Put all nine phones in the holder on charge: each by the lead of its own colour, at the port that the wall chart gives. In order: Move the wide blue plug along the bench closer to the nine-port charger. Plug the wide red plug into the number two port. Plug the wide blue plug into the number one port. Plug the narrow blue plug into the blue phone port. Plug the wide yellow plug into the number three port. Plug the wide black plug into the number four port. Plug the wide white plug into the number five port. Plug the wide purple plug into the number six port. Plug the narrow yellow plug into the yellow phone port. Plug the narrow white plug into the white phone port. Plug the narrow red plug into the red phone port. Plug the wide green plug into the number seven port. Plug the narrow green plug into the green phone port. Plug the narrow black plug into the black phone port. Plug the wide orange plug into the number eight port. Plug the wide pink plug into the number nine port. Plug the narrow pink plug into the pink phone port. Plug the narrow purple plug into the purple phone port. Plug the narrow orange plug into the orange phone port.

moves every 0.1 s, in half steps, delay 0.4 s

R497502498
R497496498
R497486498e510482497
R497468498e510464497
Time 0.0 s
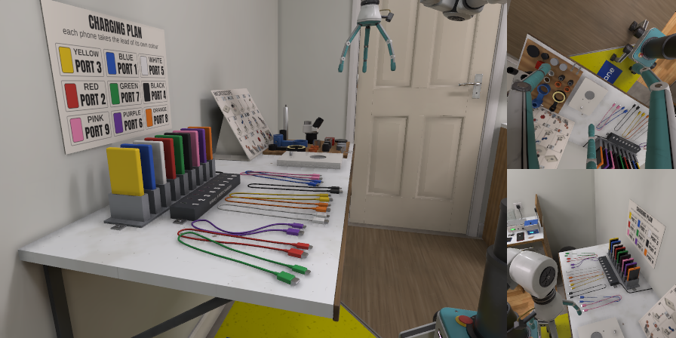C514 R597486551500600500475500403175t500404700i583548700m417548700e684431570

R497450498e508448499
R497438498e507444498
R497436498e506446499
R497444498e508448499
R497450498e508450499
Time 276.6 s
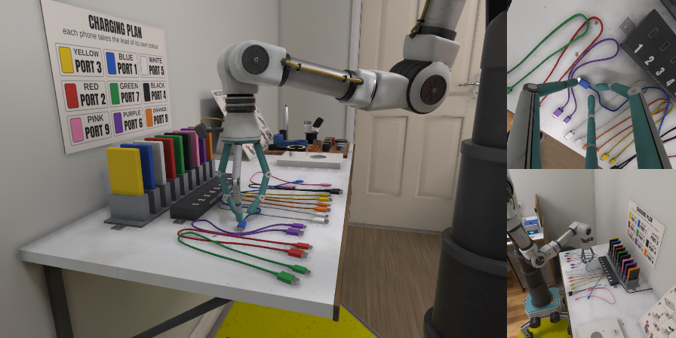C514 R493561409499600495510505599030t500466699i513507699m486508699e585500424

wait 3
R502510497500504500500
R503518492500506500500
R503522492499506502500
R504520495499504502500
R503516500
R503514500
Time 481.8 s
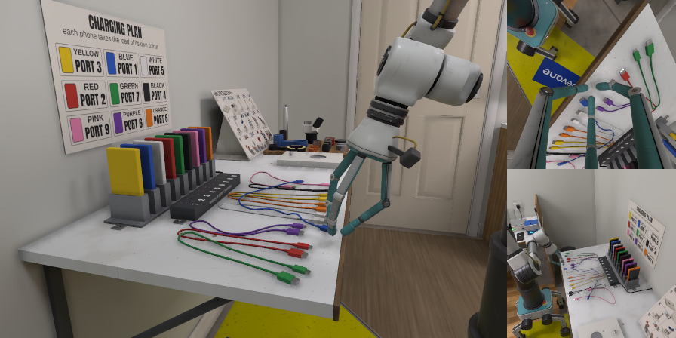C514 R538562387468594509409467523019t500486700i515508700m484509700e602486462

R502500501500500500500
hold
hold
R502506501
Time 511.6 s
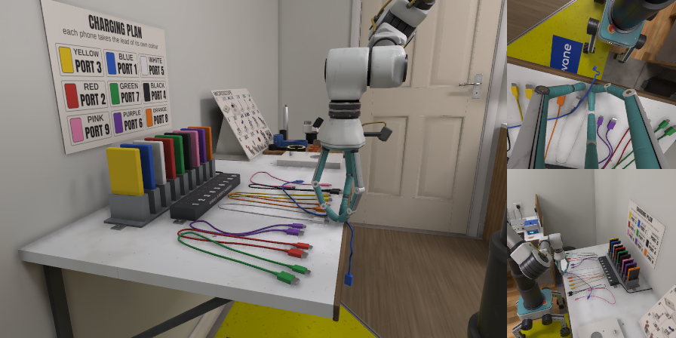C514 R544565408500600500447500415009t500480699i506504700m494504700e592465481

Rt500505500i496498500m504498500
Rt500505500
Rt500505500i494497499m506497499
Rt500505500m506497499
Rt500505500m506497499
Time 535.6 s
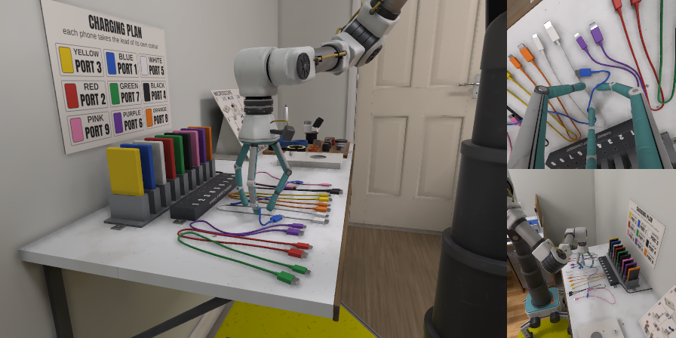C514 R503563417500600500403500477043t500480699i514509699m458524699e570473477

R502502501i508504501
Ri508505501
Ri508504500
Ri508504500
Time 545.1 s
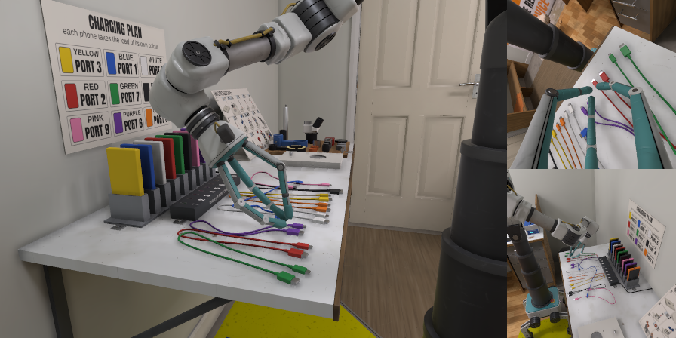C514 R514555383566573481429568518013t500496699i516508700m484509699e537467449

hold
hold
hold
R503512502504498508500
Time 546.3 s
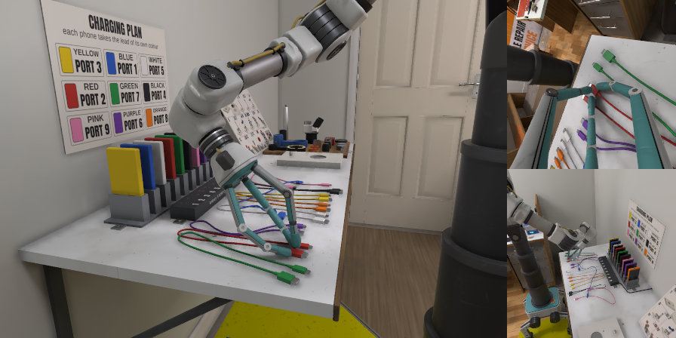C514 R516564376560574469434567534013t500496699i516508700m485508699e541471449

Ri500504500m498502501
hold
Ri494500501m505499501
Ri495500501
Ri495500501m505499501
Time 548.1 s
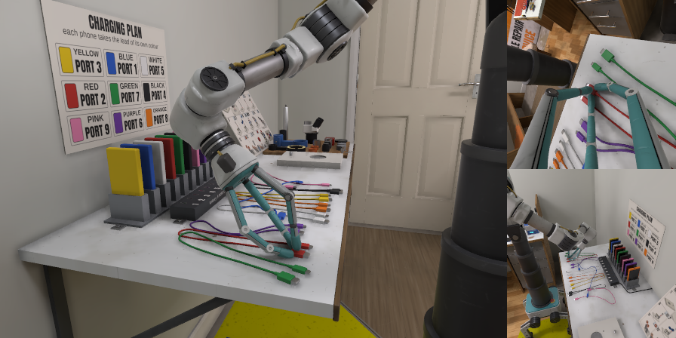C514 R517565376559574469434567534008t500496699i512507701m488507701e541471449

R489472504
R492480504
hold
hold
hold
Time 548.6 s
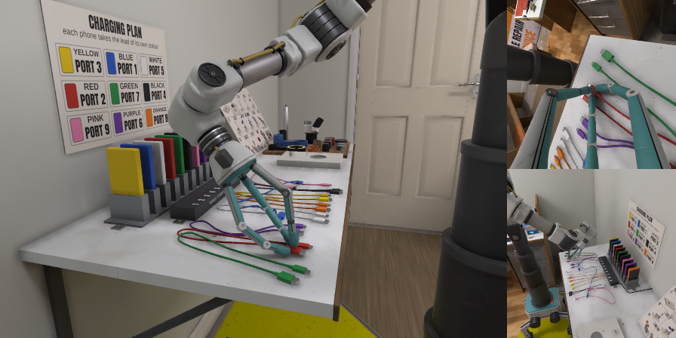C514 R515562377559575469434567534010t500496699i511509701m487509701e540470451

R500482510505498514500
R497462520510496527500
R494448528513494540500
R494450531515494544500
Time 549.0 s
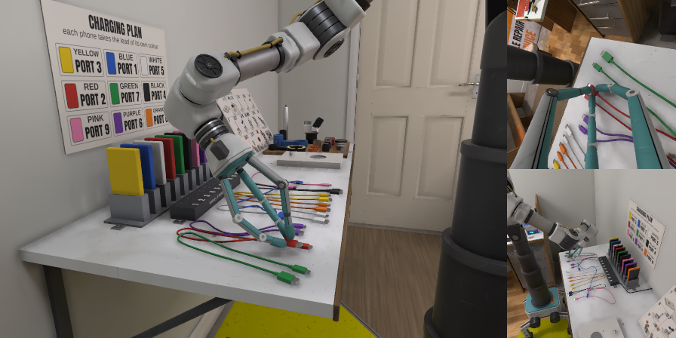C514 R514560377559575469434567534010t500496699i511509701m487509701e540469451

R489456534515496544500e513466562
R485466536514496541500
R479476542514496541500
R476482545514494541500
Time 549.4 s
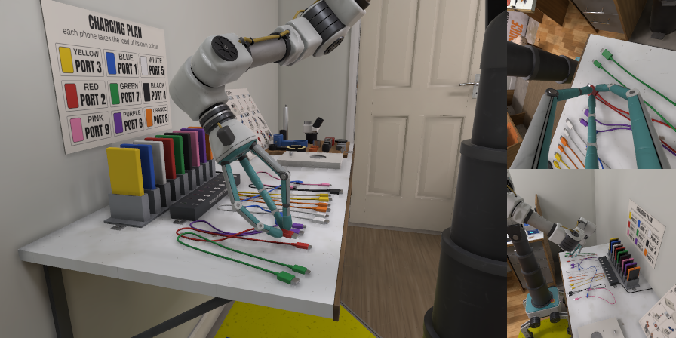C514 R512553381544587477421550536010t500496699i511509701m487509701e543465462

R474488548515494544500
R473492550515494544500
R473496550515496544500
R471496548516496542500
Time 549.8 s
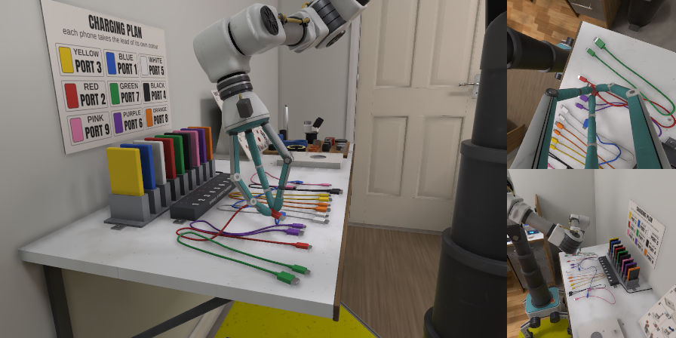C514 R507549389522597486411526538010t500496699i511509701m487509701e547461471

R471498548516494542500
R470498550515494544500
R473502550515494544500e536502525
R476506549515496544500e536506522
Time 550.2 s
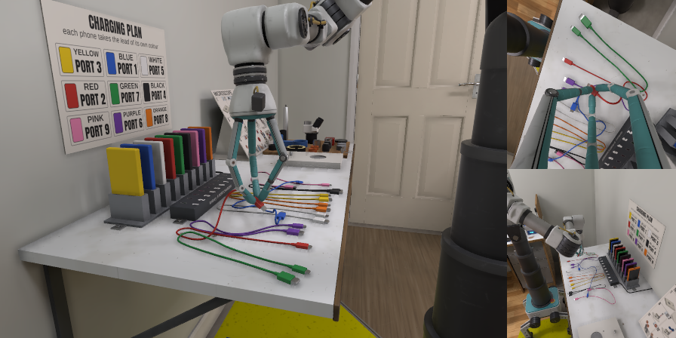C514 R500548398497600495407499536010t500496699i511509701m487509701e552460478

R476512545515496544500
R478518543515494544500
R478524543515494544500
R480528540515494544500
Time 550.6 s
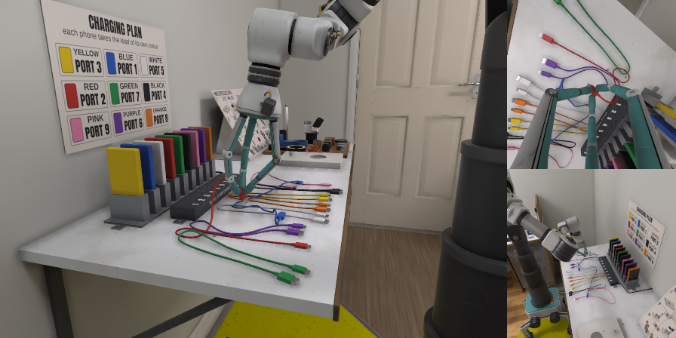C514 R493547406475597503409475532010t500496699i511509701m487509701e559460482

R481534538515494544500
R481536538515494544500e538528493
R481540536514496541500e528528489
R482540531512496537500e521526486
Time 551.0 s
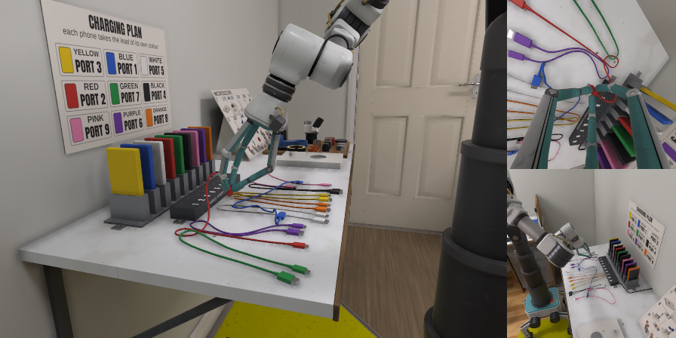C514 R487550414452587510417451526010t500496699i511509701m487509701e567464484

R482540521508496526500e510524483
R482536517e501516486
R488524509
hold
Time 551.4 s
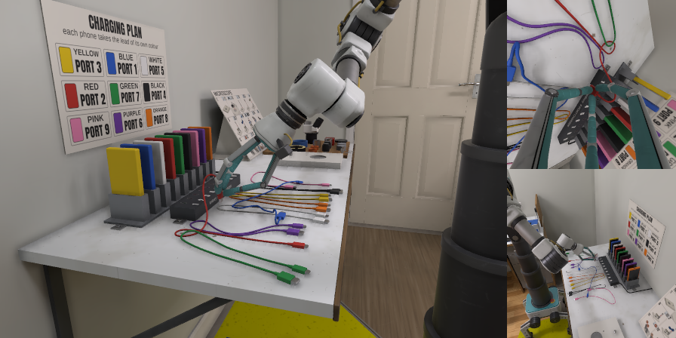C514 R482555421430570516433428518010t500496699i511509701m487509701e573469482

hold
hold
R496502502
R490504503
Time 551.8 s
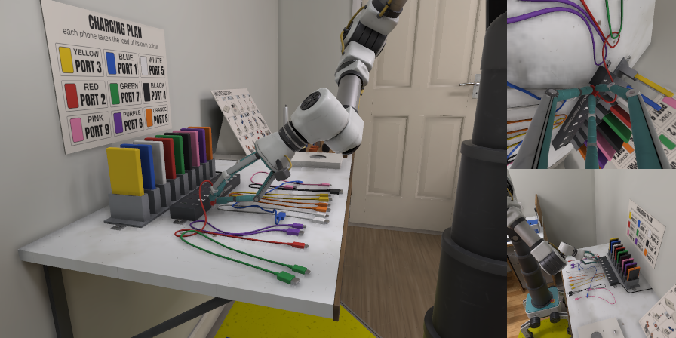C514 R479560423426565516437424516010t500496699i511509701m487509701e573471481

R486504505
R486504505
R485502506500502503500
R486502505
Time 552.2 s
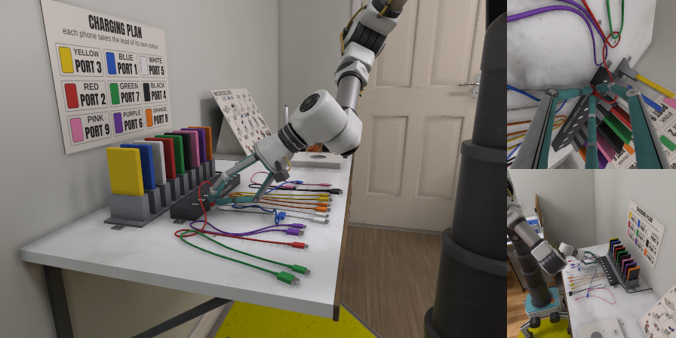C514 R478560423426565516437424516010t500496699i511509701m487509701e573471481

R492502504
hold
hold
R495502504
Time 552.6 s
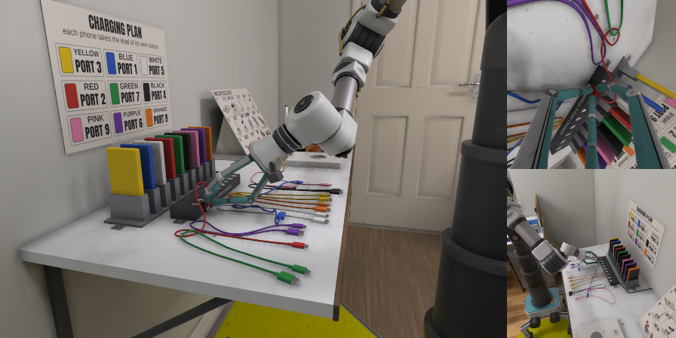C514 R475560424425564517438423516010t500496699i511509701m487509701e572471480

R492502504
hold
hold
R491502506t500501500
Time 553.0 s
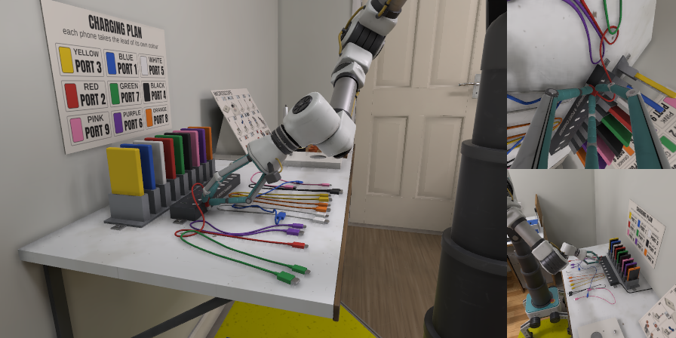C514 R475560424425564517438423516010t500496699i511509701m487509701e572471480

R490502507m510501498
R488502506t500502499m508501498
Rt500503499
Rt500504499
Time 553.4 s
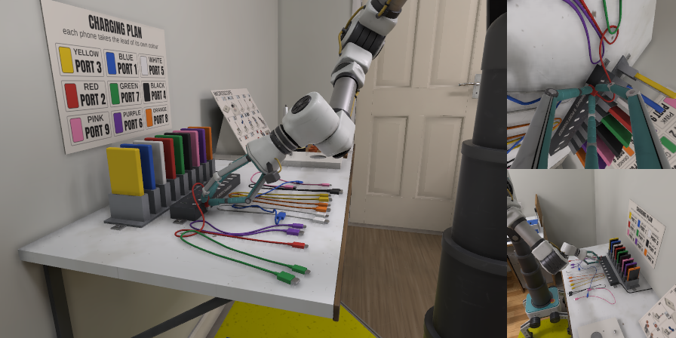C514 R475560424425564517438424516010t500495699i511509701m487508700e572471480

hold
hold
R491502506t500502500i506503500m494503500
Rt500503499i505503499m495503499
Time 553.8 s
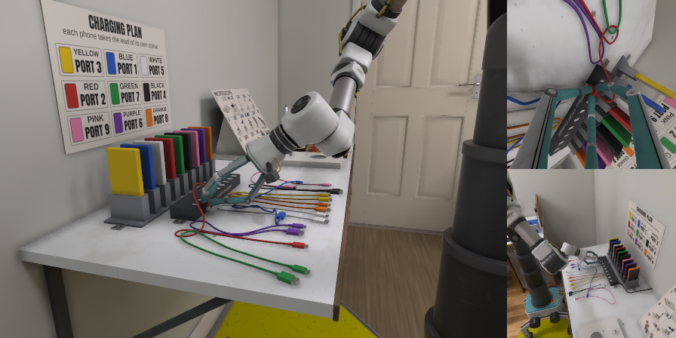C514 R474560424426565517438424516010t500495699i511508701m487508700e571471479

Rt500504499i505503499m495503500
Rt500505498i502501500m494504501
Rt500506498i500500501m499501501
Rt500507498i499499501m501499501
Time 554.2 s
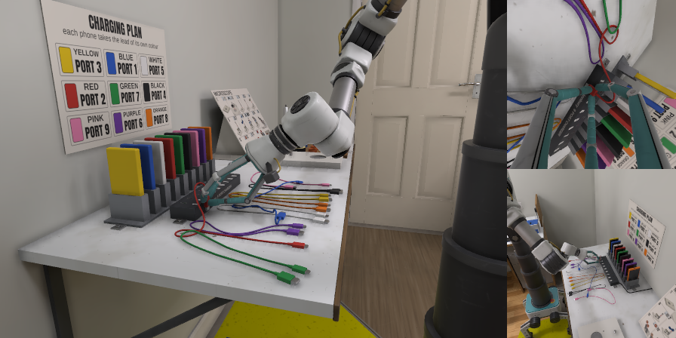C514 R474560424426565517437424516014t500495699i515510700m485508699e571471479

Rm503498500
Rt500506499m502499500
Rt500506500i499500500m502499500
Rt500505500m503498500
Rm501499500
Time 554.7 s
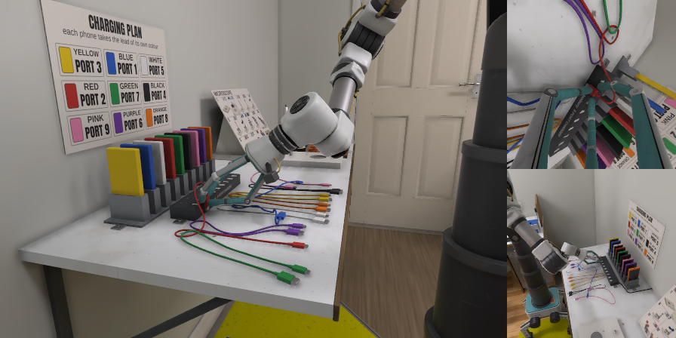C514 R474560424426565517437424516015t500496699i515511701m483510700e571471479

hold
Rm499500499
Rm498500499
Rm499500499
Rm500500501
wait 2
R487498508497500490500m501500500e479484504
R484496508496500482500m501500499
R484496508496500482500m501499499
hold
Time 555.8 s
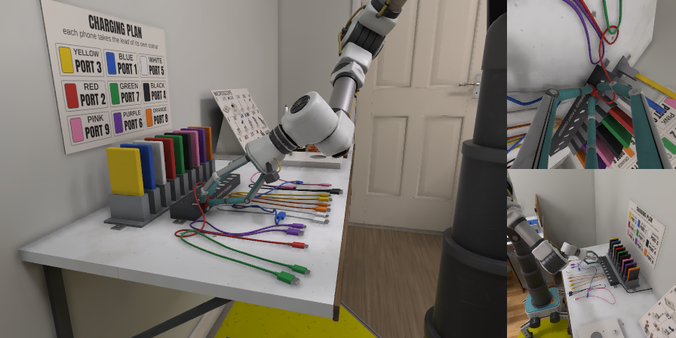C514 R474560424426565517437424516015t500496700i515511701m483510700e571471479

Rt500505499m499500500
Rm499500501
Rm498500501
R490500507500500500500m498500501
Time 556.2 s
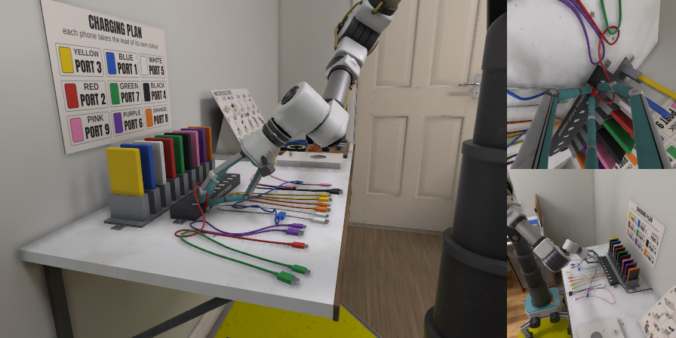C514 R474560424432572515430431518015t500495700i515511701m484510699e568468481

R483498510495500486500m498499501
R477494510491500476500
R477494510492500477500m498498500
Rt500505499m499497500
Rt500506498
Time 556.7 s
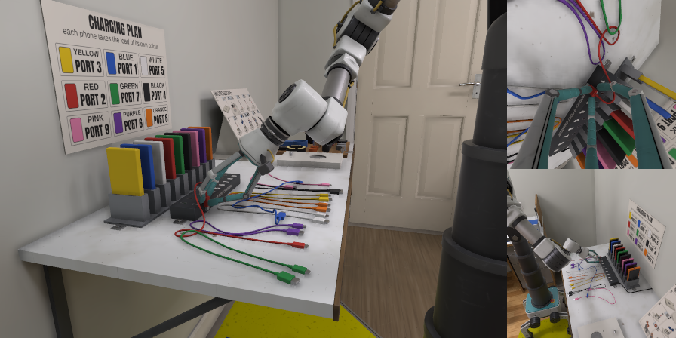C514 R474560424434574515429432518016t500495700i515511701m483511700e568467481

Rm501497499
Rm501498499
R490502507500502500500m502499499
R483500510497502488500m502500499
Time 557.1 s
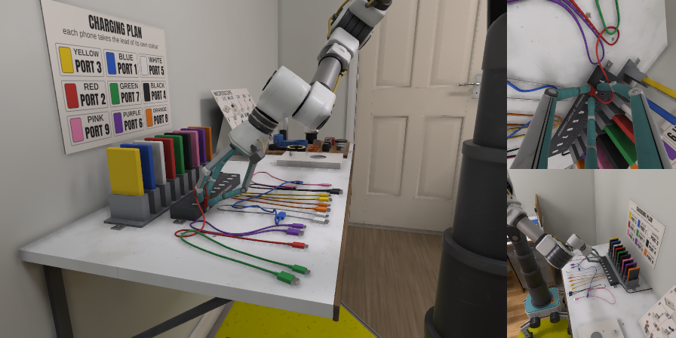C514 R473559424442581512422441520019t500491701i515511701m482509700e565464483

R474496511494502475500m502501500e453462500
R474496511492500477500m502502501
R478498509495500486500t500507499m500502502
Rt500509498m499500501
Rm498499500
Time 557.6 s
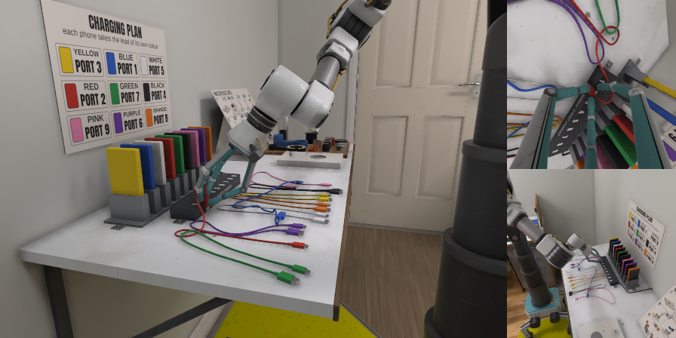C514 R473560424446583511419445522018t500491701i515511701m484509699e562462483

Rm496498499
Rt500508497i496496499m503496499
Ri494494499m505496500
Rt500507497i494495499m504497500
